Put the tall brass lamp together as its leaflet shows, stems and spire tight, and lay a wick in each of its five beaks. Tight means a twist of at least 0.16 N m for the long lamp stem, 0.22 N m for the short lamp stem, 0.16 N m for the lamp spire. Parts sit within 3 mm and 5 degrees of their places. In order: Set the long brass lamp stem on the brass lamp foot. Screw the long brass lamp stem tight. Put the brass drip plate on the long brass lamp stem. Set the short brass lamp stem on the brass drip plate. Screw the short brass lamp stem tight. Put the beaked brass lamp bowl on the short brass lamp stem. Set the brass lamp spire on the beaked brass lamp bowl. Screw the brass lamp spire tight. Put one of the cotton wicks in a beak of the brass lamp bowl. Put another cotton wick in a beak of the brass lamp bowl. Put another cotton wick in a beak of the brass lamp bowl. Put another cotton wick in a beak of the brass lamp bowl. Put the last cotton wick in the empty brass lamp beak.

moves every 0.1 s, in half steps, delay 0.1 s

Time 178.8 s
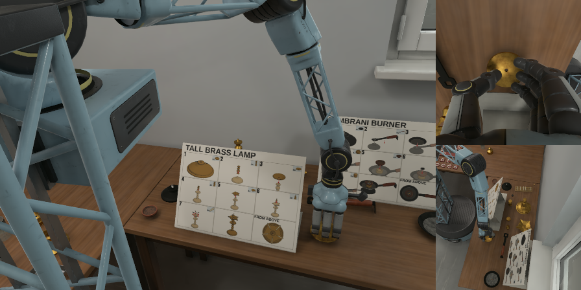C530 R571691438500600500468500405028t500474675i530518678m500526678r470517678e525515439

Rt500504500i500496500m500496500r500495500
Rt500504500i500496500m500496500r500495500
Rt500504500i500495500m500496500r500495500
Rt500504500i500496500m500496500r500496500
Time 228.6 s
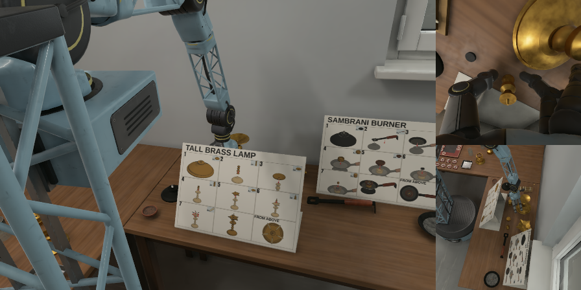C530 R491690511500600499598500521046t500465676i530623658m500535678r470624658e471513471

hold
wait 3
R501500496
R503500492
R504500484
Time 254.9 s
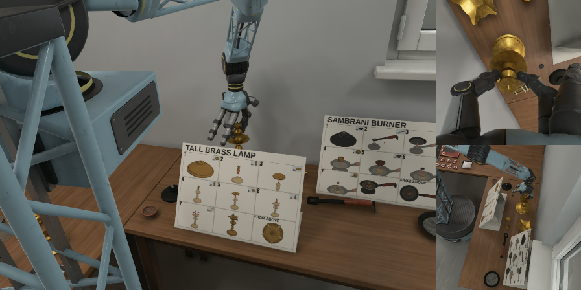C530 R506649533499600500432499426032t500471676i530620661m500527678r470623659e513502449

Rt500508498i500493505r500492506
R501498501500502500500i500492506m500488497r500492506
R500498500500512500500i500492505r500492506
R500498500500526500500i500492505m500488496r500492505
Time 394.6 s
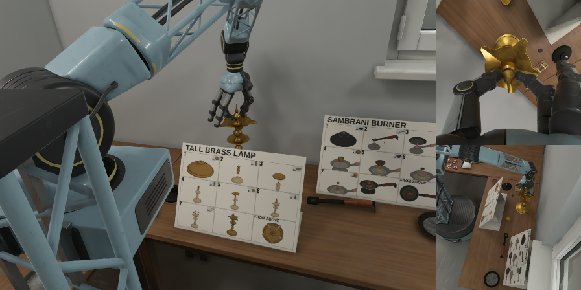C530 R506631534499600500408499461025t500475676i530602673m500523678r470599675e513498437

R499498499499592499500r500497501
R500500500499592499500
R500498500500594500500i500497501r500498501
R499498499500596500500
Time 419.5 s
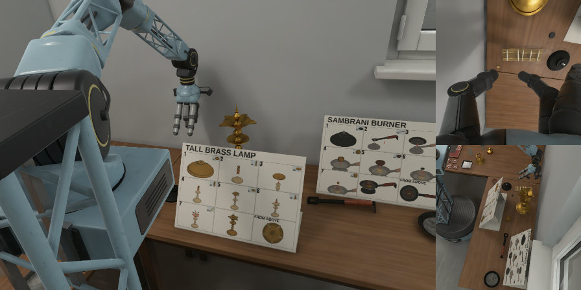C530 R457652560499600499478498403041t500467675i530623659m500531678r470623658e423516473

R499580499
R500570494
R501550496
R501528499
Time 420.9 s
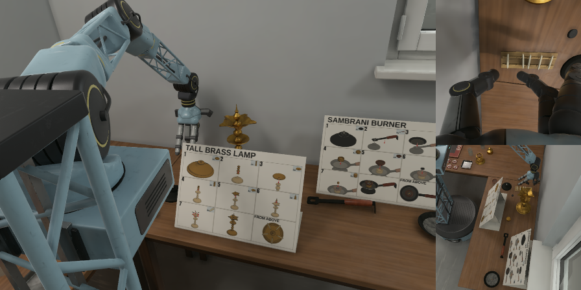C530 R456674560499600499478499402033t500470676i530622659m500527678r470623658e425532475

R500532497t500505500m500495500
R499534499500498500500t500505500m500496500
R500534500t500503499i500502498m500495498r500501499
R501536501t500508497i500499500m500487495r500498502
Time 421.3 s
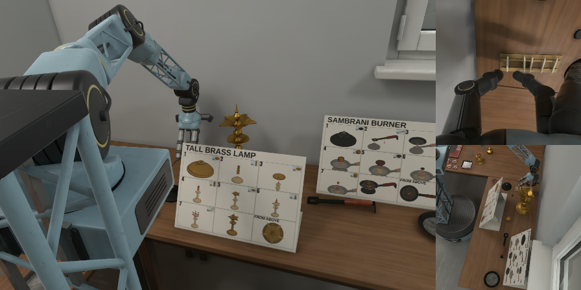C530 R456681560499600499479499402017t500478676i530622660m500519678r470623658e425538476

R501534501t500501500i500503497m500500501r500501498
R500530500501498499500t500504499i500503497m500496499r500501499
R500520500t500498501i500503497m500506502r500504496
R500510500i500503497r500503497
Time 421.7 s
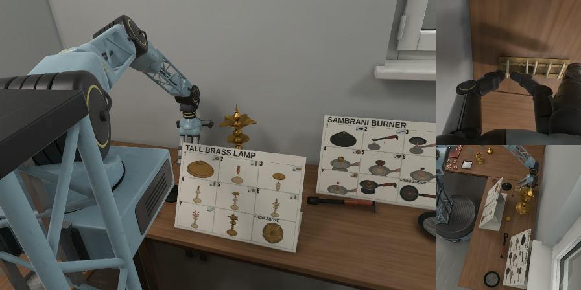C530 R456687560499600499480499402007t500482675i530619662m500513676r470621661e426544476

R501506499501500501500t500498501i500503497r500505496
Ri500504497m500502501r500503497
Rr500504497
Ri500505496
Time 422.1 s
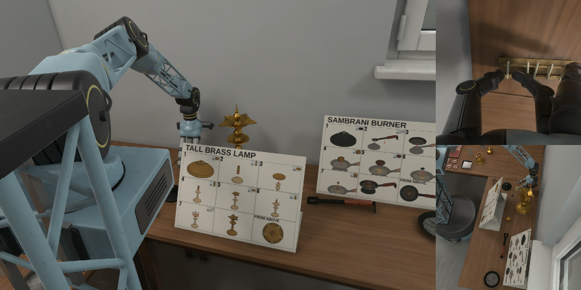C530 R456689560499600500480499402014t500480675i530618663m500517678r470623658e427545476

Ri500505496
Ri500505496
hold
hold
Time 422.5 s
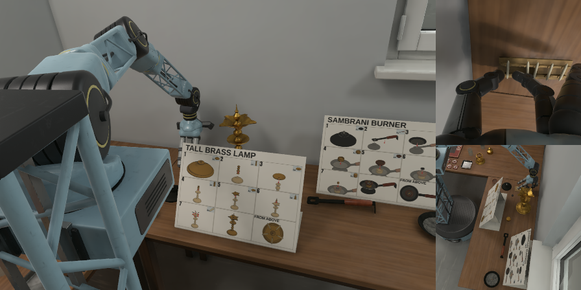C530 R456689560499600500480499402014t500480676i530623659m500518678r470624658e427545476

hold
R501500501
R501502501497500500500
R500506500
R501508499497500500500
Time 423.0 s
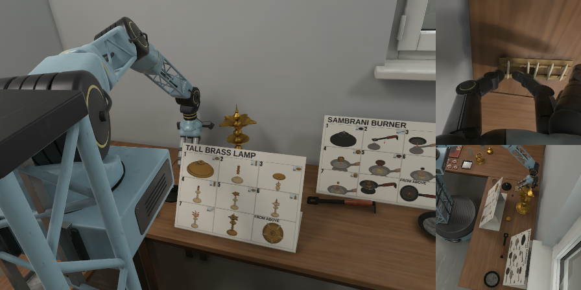C530 R456689560499600499480499402014t500480676i530625657m500518678r470624658e427546476

R500508500497500500500
R500510500496500501500
R500512500
R500512500499500501500
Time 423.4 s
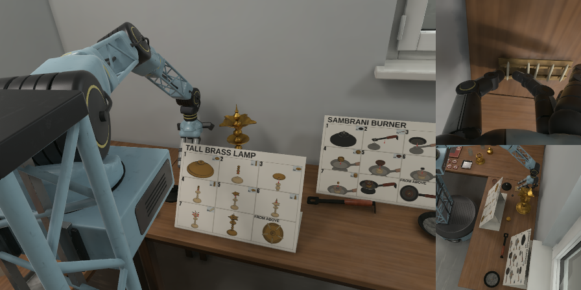C530 R456691560499600496480496402014t500480676i530625657m500518678r470624658e428550476

R500508500499500501500
R500506500497500500500
hold
R499502499
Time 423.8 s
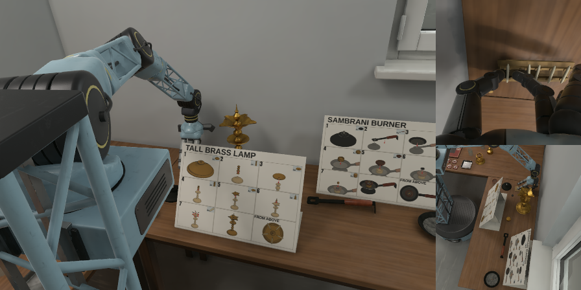C530 R456693560498600495480494402014t500480676i530625657m500518678r470624658e429553476

hold
hold
hold
R500500500t500503500m500496500
Rt500504500m500495500
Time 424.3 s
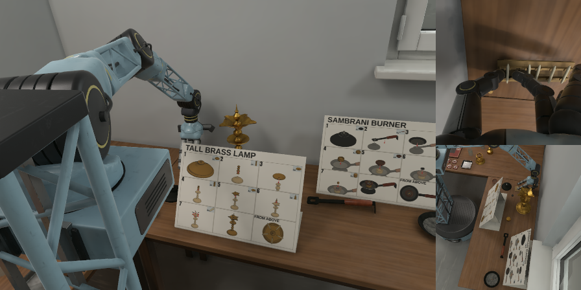C530 R456693560498600494480494402014t500480676i530625657m500517678r470624658e429553476

Rt500504500m500495500
Rt500504500m500495500
Rt500504500m500495500
Rt500504500m500495500
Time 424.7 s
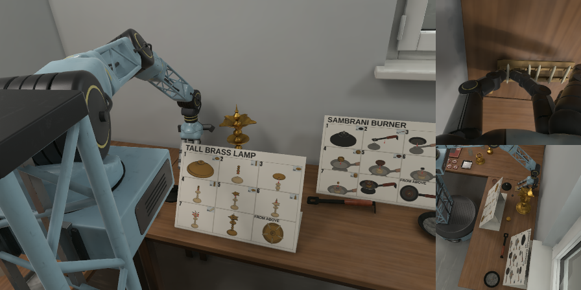C530 R456693560498600494480494402003t500485676i530625657m500511678r470624658e429553476

Rt500501500m500498499
Rt500503499i500496503m500494497r500498501
Rt500503498i500493506r500495504
Rt500504498i500493506m500493497r500494505
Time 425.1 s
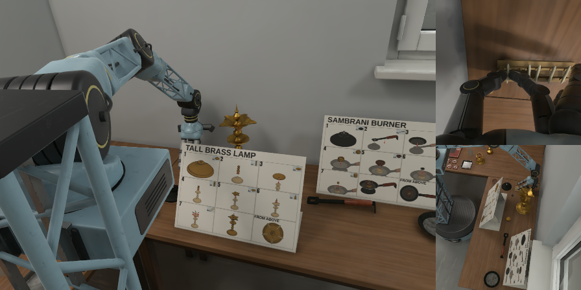C530 R456693560498600494480494402001t500486676i530622659m500510678r470621660e429553476

Ri500492506m500494498r500497502
Ri500492506r500499501
Ri500493505
Ri500494504
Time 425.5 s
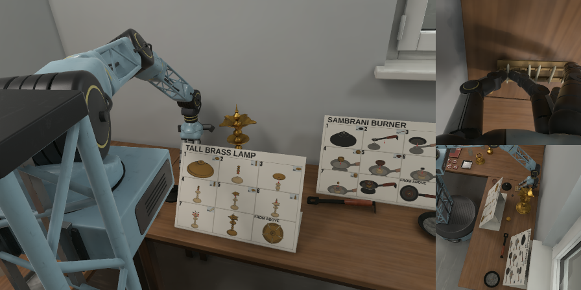C530 R456693560498600494480494402000t500486676i530613667m500509678r470612667e429553476

hold
hold
R500498500i500497501r500499500
R500496500
R500490500
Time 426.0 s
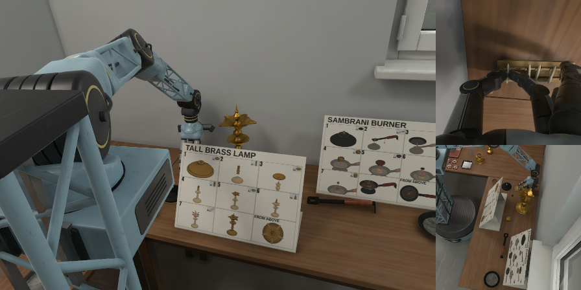C530 R456693560498600494480494402000t500486676i530607670m500509678r470614666e429553476

R500486500503500500500i500500501r500495503
R500482500r500493504
R499482499503500500500
R499482499504500499500
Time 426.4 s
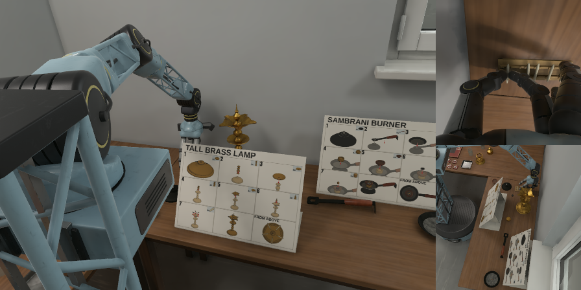C530 R456690560498600496480496402000t500486676i530607671m500509678r470609669e428550476

R499482499i500501499r500498501
R500482500503500500500
R501484499503500500500
R501490499i500499500
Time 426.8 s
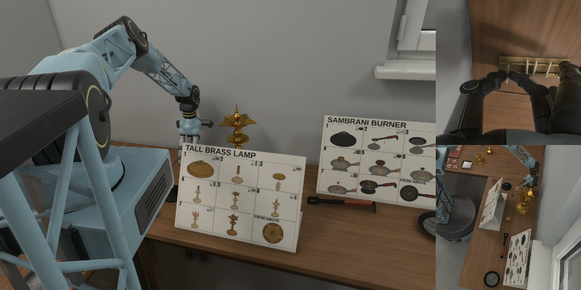C530 R455686560499600498480498402000t500486676i530606671m500509678r470605670e427544476

R501492501
hold
hold
hold
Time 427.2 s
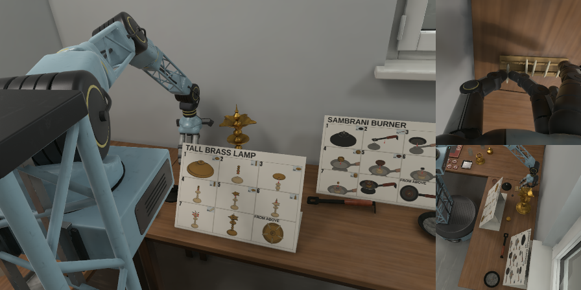C530 R456685560499600499480499402000t500486676i530605671m500509678r470605671e426542476

hold
R501494499
R503486497
R501470496
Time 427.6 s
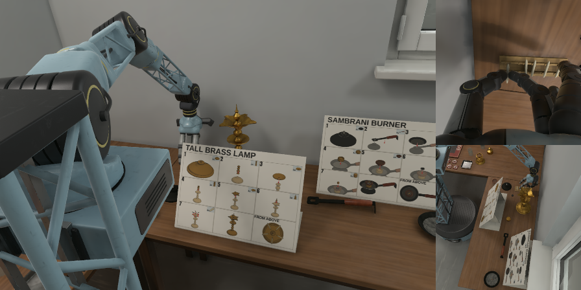C530 R456684560499600499480499402000t500486676i530605671m500509678r470605671e426542476

R501458496
R501440499
R503426497
R504414496
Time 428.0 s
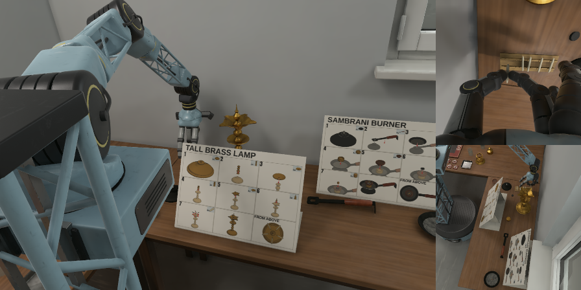C530 R456674559499600500480499402000t500486676i530605671m500509678r470605671e425534476

R504410493
R504408493
R508410491
R515412487499502499500
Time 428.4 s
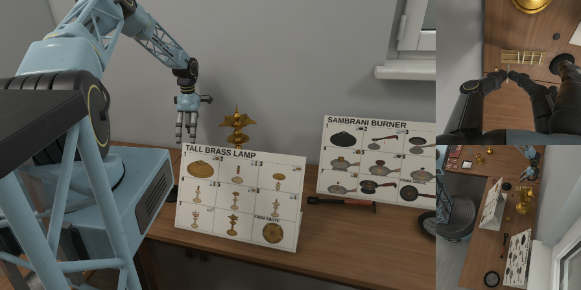C530 R457655558499600500480500402000t500486676i530605671m500509678r470605671e423518473

R524414484
R530416481499502496500
R534420477497500494500
R534420474497500494500
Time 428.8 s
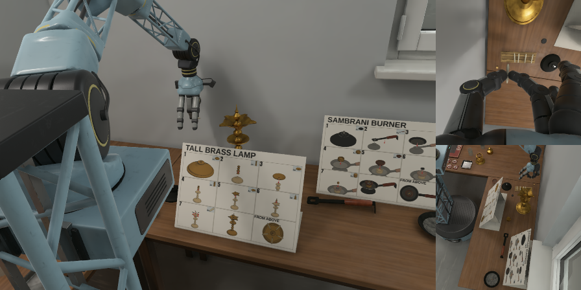C530 R463637554501600500479500402000t500486676i530605671m500509678r470605671e423503469

R535420476497502494500
R539420477
R544424476497502494500
R554438474
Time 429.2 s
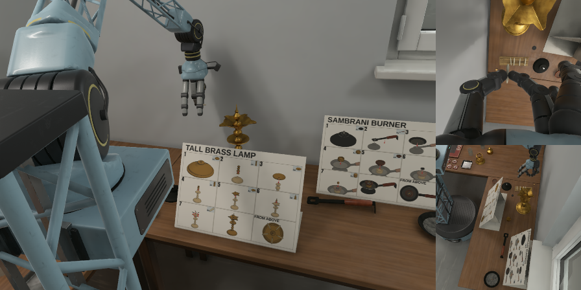C530 R471620549504600499478500402000t500486676i530605671m500509678r470605671e422491464

R561454473497500494500
R573474468497502494500
R579484469497502494500
R585490468497502494500
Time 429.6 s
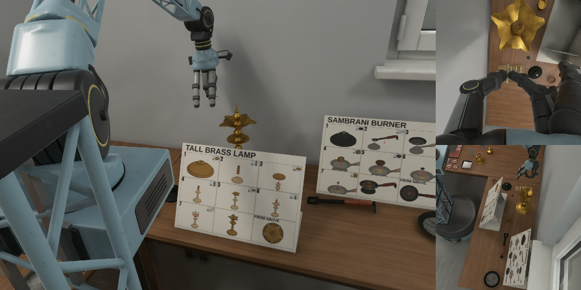C530 R484612543508600498477499403000t500486676i530605671m500509678r470605671e426484460

R588490468499502493500
R586488470499502493500
R585486468499502493500
R580492470499502493500
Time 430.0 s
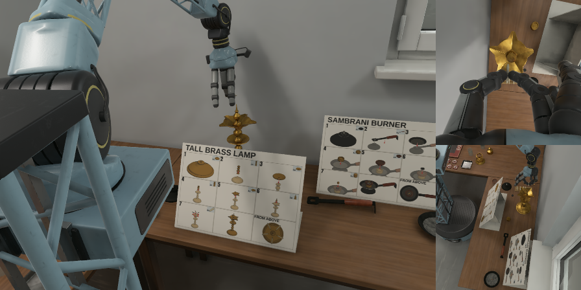C530 R503609536512599496476499403000t500486676i530605671m500509678r470605671e432482460

R576502469499502493500
R561524473499502493500
R545546480497502492500
R525566489497502492500
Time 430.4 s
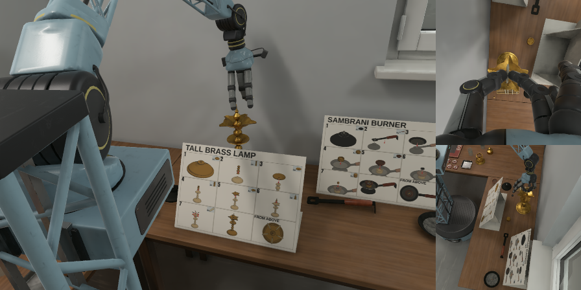C530 R518612530517598495475499403000t500486676i530605671m500509678r470605671e438483460

R510572496
R499564499
R496550501
R494534500
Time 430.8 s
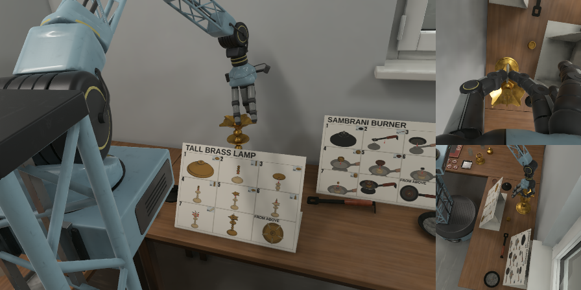C530 R520626529520598494474499403000t500486676i530605671m500509678r470605671e439492465

R496520501
R497508500
hold
hold
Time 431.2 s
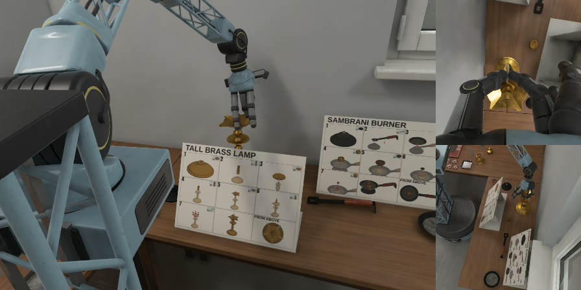C530 R519630530520598494474499403000t500486676i530605671m500509678r470605671e439495466

R500500500
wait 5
R500502500
R497504500
R497506500
R499508499
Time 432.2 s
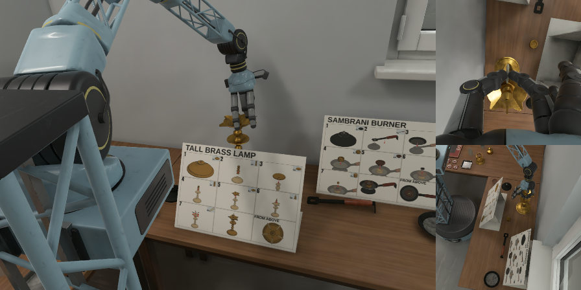C530 R519630530520598494474499403000t500486676i530605671m500509678r470605671e439495466

R500508500
R500508500
R497508500
R497506500
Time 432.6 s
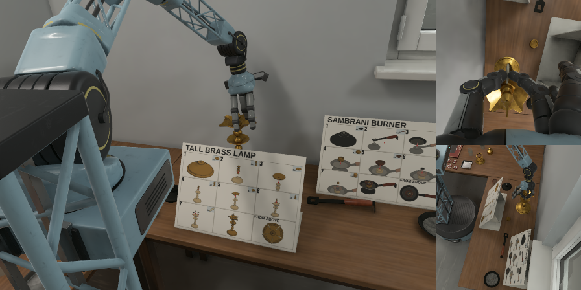C530 R519632530520598494474499403000t500486676i530605671m500509678r470605671e439496467

R499504499
R500504500
hold
R500500500
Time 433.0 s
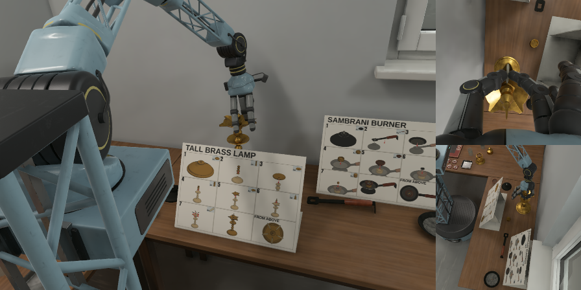C530 R518633530520598494474499403000t500486675i530605671m500509678r470605671e439497467

hold
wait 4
R503498500
R504498499
hold
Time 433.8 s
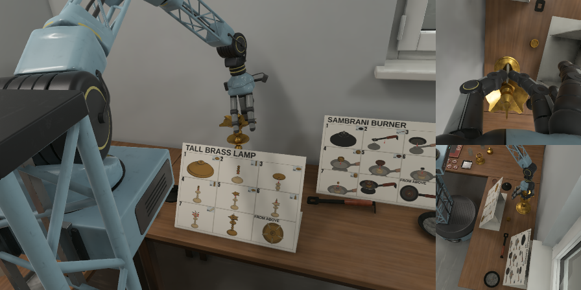C530 R518633530520598494474499403000t500486675i530605671m500509678r470605671e439497467

hold
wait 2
Rt500503499m500496499
Rt500501500m500499500
Rt500499500m500501500
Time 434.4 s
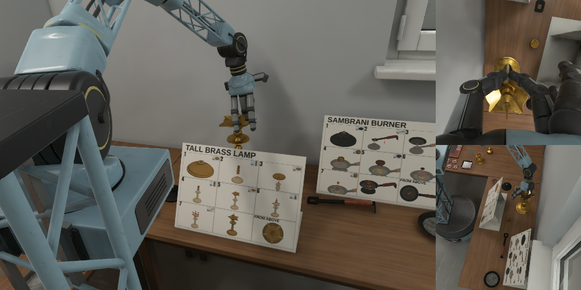C530 R519633530520598494474499403000t500486675i530605671m500509678r470605671e439497467

hold
Rt500498500m500501499
hold
Rt500495500m500504500
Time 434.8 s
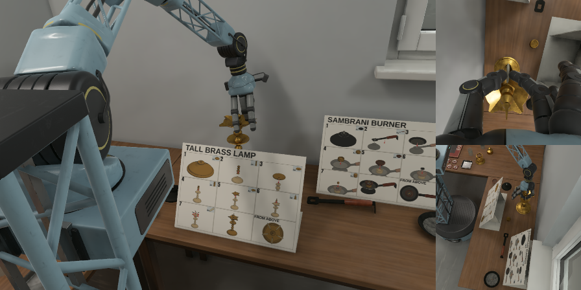C530 R519633530520598494474499403003t500485675i530605671m500511678r470605671e439497467

Rt500492500i500508495m500506500r500508495
Rt500491501i500513492r500512492
Rt500492501i500513491r500512492
Rt500494501i500510492r500510493
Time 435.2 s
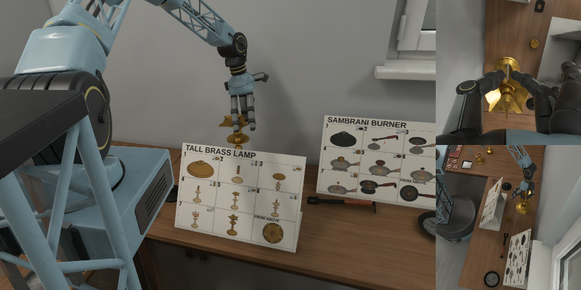C530 R519632530520598494474499403013t500480675i530613666m500516678r470612667e439497467

Rr500508494
Ri500503497
Rt500497501i500503497r500503497
Ri500506494
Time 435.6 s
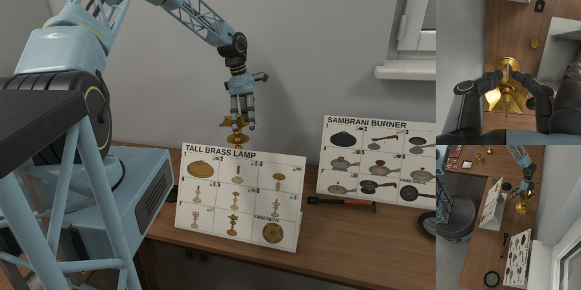C530 R519632530520598494474499403017t500477675i530618663m500517678r470623659e439497467

hold
Rt500498502
hold
Rt500499502
hold
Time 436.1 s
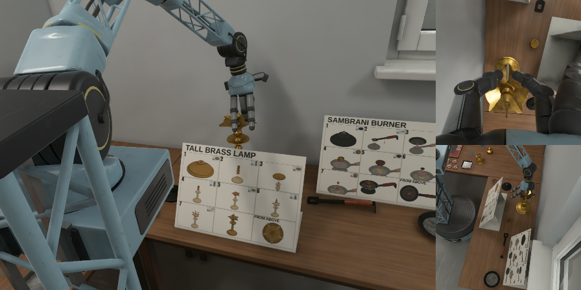C530 R518632530520598494474499403017t500477676i530619662m500517678r470624657e439496467

hold
R500502500
R500500503
R501500504t500499500
R503498506
R506498508
